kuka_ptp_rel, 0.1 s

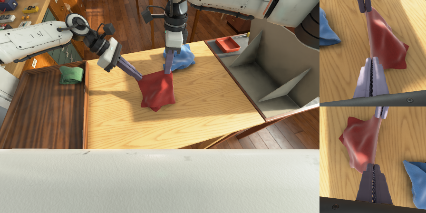R joints 98 12 -99 69 -76 84 -34, 527 -32 141, -5 7 -100, 100 -1 -5, 3. L joints 84 41 -94 79 -57 61 -63, 527 95 102, -5 -63 -77, -100 1 5, 2. Torso joints 355. Base. Head 0 60. Camera 137 0 507, 50 0 -87, 0 -100 0

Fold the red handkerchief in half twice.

R: PTP_REL {A1 -0.54, A2 0.40, A3 0.08, A4 -0.27, A5 -0.15, A6 -0.63, A7 -0.80}
R: GRIP(0.0)
L: PTP_REL {A1 0.33, A2 -0.84, A3 -0.39, A4 -0.68, A5 -0.57, A6 0.32, A7 0.35}
L: GRIP(0.0)
